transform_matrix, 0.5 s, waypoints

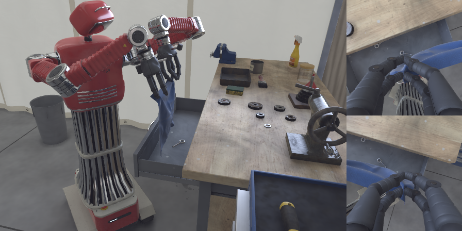R 575 127 342, 16 30 -94, 89 -46 0, 0, tips 18 -4 147, 18 6 148, -18 6 148, -18 -10 148. L 433 269 341, 31 14 -94, 39 -92 0, 0, tips 18 4 148, 18 -6 149, -18 -8 147, -18 6 147. Camera 1447 -352 744, -76 47 -45, 52 85 1
right matrix: 0.428 0.890 0.158 0.575 0.836 -0.456 0.305 0.127 0.344 0.002 -0.939 0.342; gripper: 0.000; thumb: 0.018 -0.004 0.147; index: 0.018 0.006 0.148; middle: -0.018 0.006 0.148; ring: -0.018 -0.010 0.148
left matrix: 0.866 0.392 0.312 0.433 0.367 -0.920 0.137 0.269 0.340 -0.004 -0.940 0.341; gripper: 0.000; thumb: 0.018 0.004 0.148; index: 0.018 -0.006 0.149; middle: -0.018 -0.008 0.147; ring: -0.018 0.006 0.147

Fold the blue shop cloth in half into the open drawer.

right matrix: 0.428 0.890 0.159 0.575 0.837 -0.457 0.302 0.126 0.342 0.004 -0.940 0.325; thumb: 0.018 0.013 0.138; index: 0.018 -0.019 0.134; middle: -0.018 -0.018 0.134; ring: -0.018 0.015 0.135
left matrix: 0.867 0.390 0.311 0.431 0.365 -0.921 0.136 0.268 0.339 -0.004 -0.941 0.324; thumb: 0.018 -0.014 0.138; index: 0.018 0.022 0.133; middle: -0.018 0.015 0.134; ring: -0.018 -0.018 0.133
